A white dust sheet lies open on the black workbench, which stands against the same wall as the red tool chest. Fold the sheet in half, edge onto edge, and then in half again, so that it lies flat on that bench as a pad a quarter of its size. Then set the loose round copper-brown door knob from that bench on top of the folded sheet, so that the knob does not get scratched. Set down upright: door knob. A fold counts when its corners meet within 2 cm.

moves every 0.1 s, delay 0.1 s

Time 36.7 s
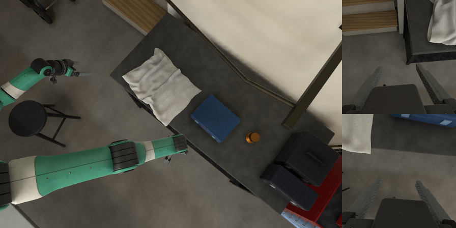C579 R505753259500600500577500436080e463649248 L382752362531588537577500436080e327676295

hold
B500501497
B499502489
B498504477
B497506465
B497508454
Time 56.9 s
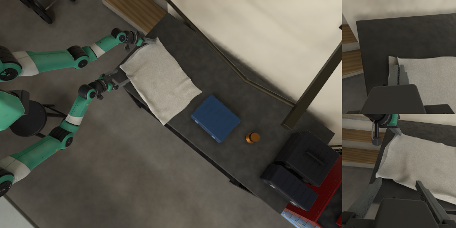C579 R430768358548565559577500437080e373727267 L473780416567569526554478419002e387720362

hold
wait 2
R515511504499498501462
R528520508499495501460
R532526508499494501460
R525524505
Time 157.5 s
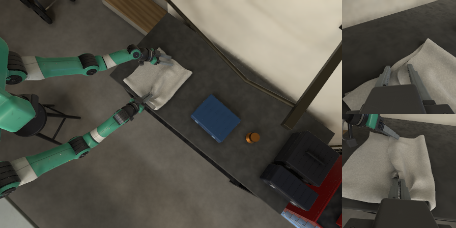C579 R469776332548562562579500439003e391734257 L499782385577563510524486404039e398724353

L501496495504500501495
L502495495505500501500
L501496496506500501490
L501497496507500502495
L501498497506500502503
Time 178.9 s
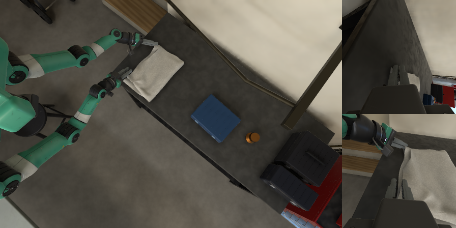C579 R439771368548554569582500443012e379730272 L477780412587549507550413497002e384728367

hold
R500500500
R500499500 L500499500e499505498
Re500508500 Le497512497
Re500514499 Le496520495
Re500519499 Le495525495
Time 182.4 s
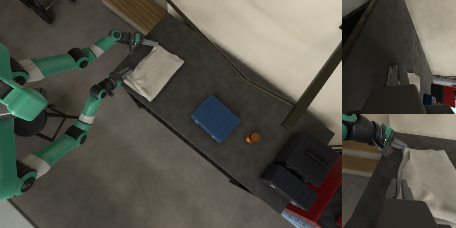C579 R439770368548554569582500443012e382744271 L477780412587549507550413497002e381734367

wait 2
R520505504495499503500
R538510508490497506500
R545515513489497507500
R535518516491497506500
R517521513
R504521509
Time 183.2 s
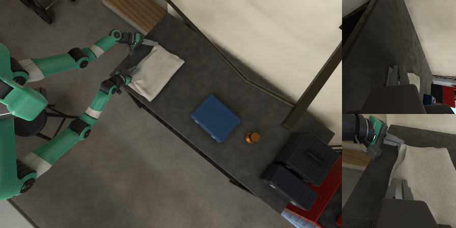C579 R451775372542563565584500445012e393729281 L477780412587549507550413497002e381734367

R494517501
R489512493
R485507487
R483504483501500499500
R483502481502500499500
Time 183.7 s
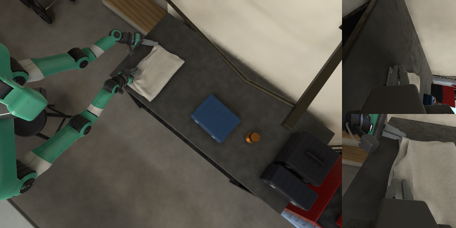C579 R448780371541565564584500446012e391733279 L477780412587549507550413497002e381734367

R483501480
R483500480503500499500
R483500481503500498500
R483499481503500498500
R482498481503500498500
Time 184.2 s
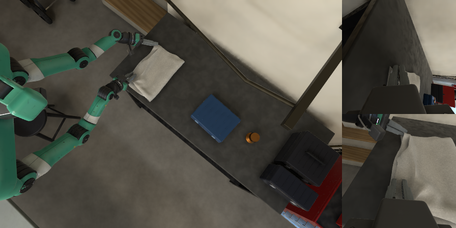C579 R443781364542562566584500446012e385742271 L477780412587549507550413497002e381734367

R482495481504500497500
R480490483506500496507
R473480493508502494500
R464472507510505493533
R456475525509509494500
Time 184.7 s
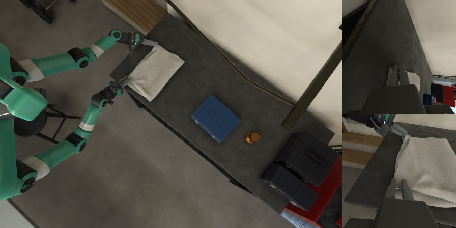C579 R434777358546555570584500445023e376751261 L477780412587549507550413497002e381734367

R453484536507511496500
R464492532
R478497520502505498500
R491498508501502499500
hold
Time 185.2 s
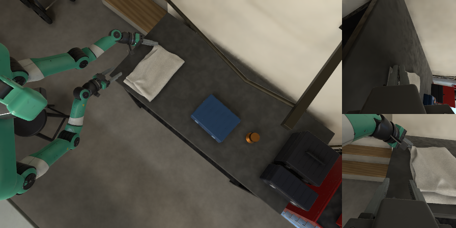C579 R420772368556547568577500436045e370749267 L477780412587549507550413497002e381734367

hold
hold
L500490500500500499500
L498480501500500498500
L495472502500500497500
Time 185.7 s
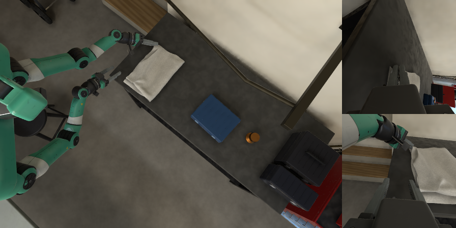C579 R420771368556547568577500436045e370749267 L477779412587549507549413497002e380735367

L492470504500500496500
L487475506500499496500
L484482508500499496500
L484495506500499498500
L488507504500500500500
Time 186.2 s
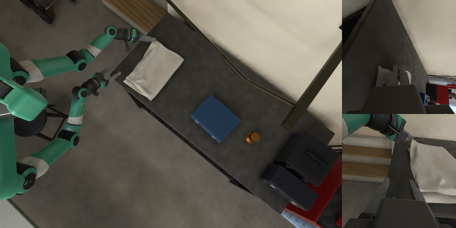C579 R420771368556547568577500436045e370749267 L474770414589546508546411497002e377739365

L492517501500500503500
L496523500500500505500
L498519499
hold
hold
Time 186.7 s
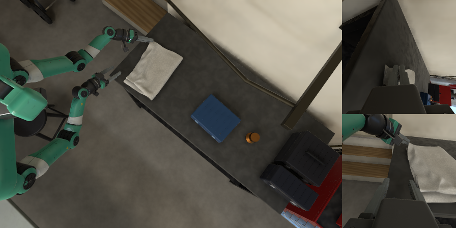C579 R420772368556547568577500436045e370749267 L470776414587548508549413497002e375739365

hold
hold
hold
R522499501497497502478 L498504502
R543498501494494505467 L496508503499499500500
R563499504491492507500 L495512504
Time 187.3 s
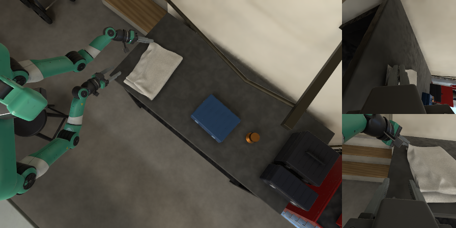C579 R422772368555548568578500437037e372748268 L470777414587549508549413497002e375739366

R569502507489492508500 L495513504499499499500
R563510510489493508500 L496510503
R553517510489494508500 L497507503
R535522507492496506500
R518524502
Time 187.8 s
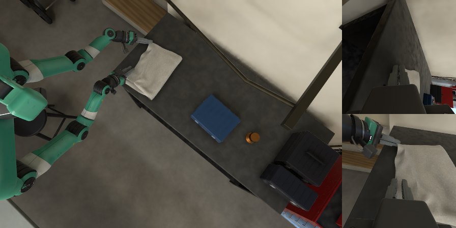C579 R444774371544561566583500444012e387737277 L469780416587548508548412498002e375739366

R502520495
R493514489 L499500500
R488507485501500499500
R487503484502500499500
R486501483
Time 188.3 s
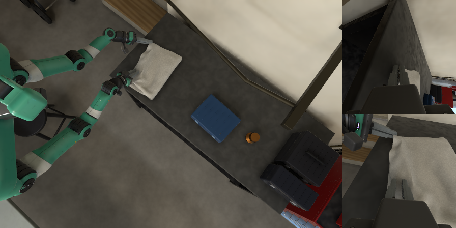C579 R446781369541565564584500446012e389736276 L469781416587548508548412498002e375739366

R486501483502500499500
R486501483502500498500
R486501483503500498500
R486500483503500498500
R486500483503500498500 L500500500500499500500
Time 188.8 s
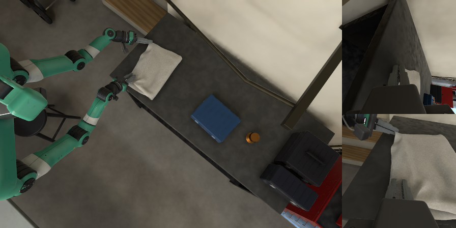C579 R441781362542562566584500446012e383745268 L469781416587548508548412498002e375739366

R486500483503500498500
R486498484504500498500
R488491487505500497500
R488482493507500496504
R480473505508502495500 L500500500
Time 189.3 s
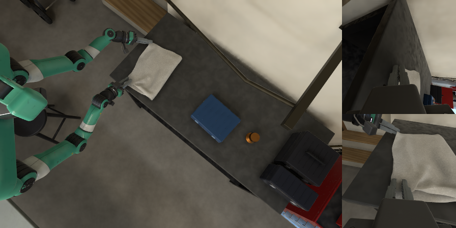C579 R436780356544557569584500446012e378751260 L469781416587548509548412499002e375739366

R469470518508504495533
R459478532506508496500
R456490539504511496500
R466497532503510497500
R479500520
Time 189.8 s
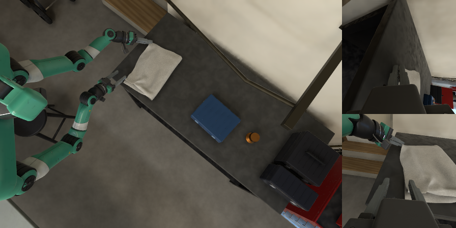C579 R425772363552549570580500441045e373750263 L469781416587548509548412499002e375740366

hold
hold
R499500501
hold
R503499499500500501483
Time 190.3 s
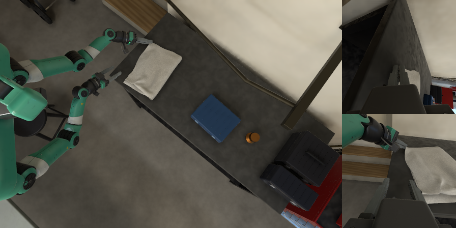C579 R420772368556547568577500436045e370749267 L469781416587548509548412499002e375740366

R519494492500498501500
R539490484499497501467
R556490477499496501500
R564493474498496502500
R566502474496497504500
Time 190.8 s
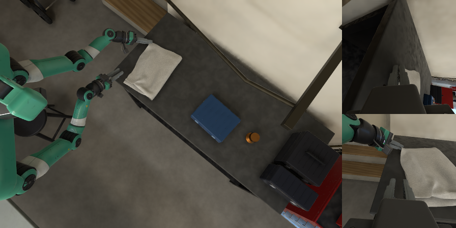C579 R428770365554548569578500438012e374749266 L469781416587548509548412499002e375740366

R564511475494498505500
R550519480493499505500
R534523486493500505500
R518525492493500505500
R509523495494500504500
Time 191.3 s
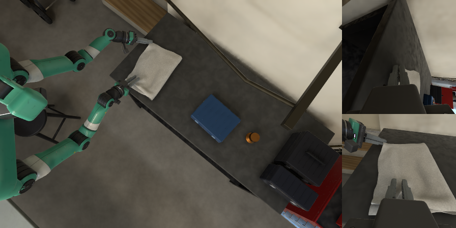C579 R451774356549557566580501440012e386745266 L469781416587548509548412499002e375740366

R502506496498500501500
R494487495503500498510
R478475494509499494500
R460474493513497491518
R444480493514496490500
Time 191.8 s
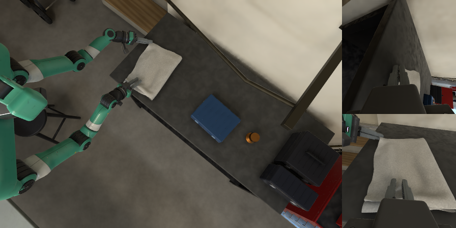C579 R450774354549556567581501441027e383749262 L469781416587548509548412499002e375739366

R437486495511494488500
R450491497498487478500
R470495499484480465500
R488498500472474453500
R496499500466471447500
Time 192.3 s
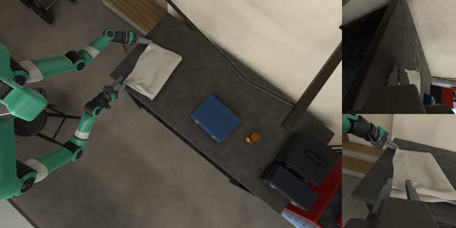C579 R431769352551542576586479454030e372755252 L468781416587548509548412499002e375740366

R499500500464470445500
R499500500463470445500
R500500500463470445500
R500501500465472447500
R499506501475479459500
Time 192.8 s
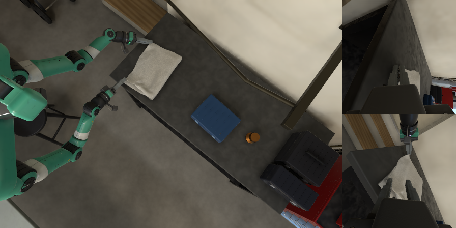C579 R431769352550541576553416511030e372755252 L469781416587548509548412499002e375740366

R498513502488488474500
R497519503498495487500
R496521503503498494500
R497516502
R498509501502500498500
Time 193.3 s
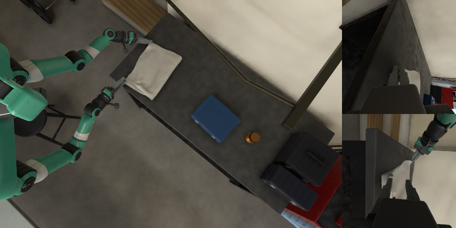C579 R430774353552536578522407528030e371756250 L469781416587548509548412499002e375740366

R499503501501500499500
hold
hold
hold
R504502502
R507504504
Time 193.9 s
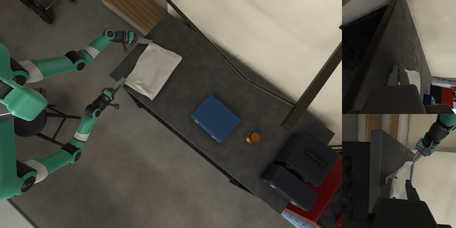C579 R430776353552534578521406527030e371756250 L469781416587548509548412499002e375740366

R510505507
R511504509
R510503510
R509501510500500500492
R506502508
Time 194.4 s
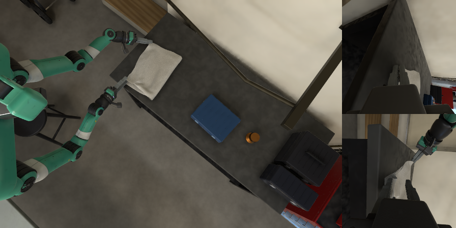C579 R433777356552534578521406527030e373755253 L469781416587548509548412499002e375740366

R504504505500500500482
R502505502
R500507500500500500488
R499507498
R499507498
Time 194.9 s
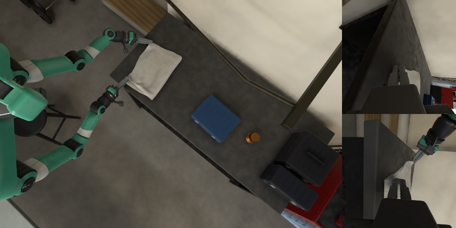C579 R435779358552534578521406527000e374754255 L469781416587548509548412499002e375740366

hold
hold
hold
hold
R498498499495501503514
R497496497490501506526
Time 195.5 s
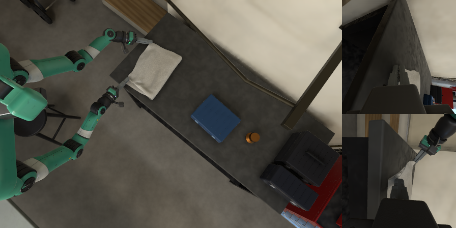C579 R434781357552534578521406527000e374754255 L469781416587548509548412499002e375740366

R496494498486501509500
R497494498484500510500
R497496499487500508500
hold
R498500499
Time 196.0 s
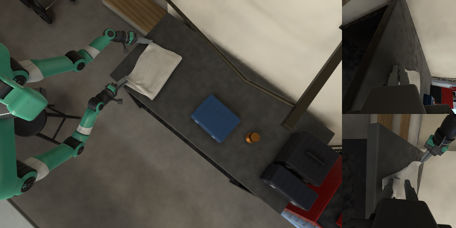C579 R434778357549550571530414541026e375752259 L469781416587548509548412499002e375740366

hold
hold
hold
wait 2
R500502500499499501492
R500503500499499502484
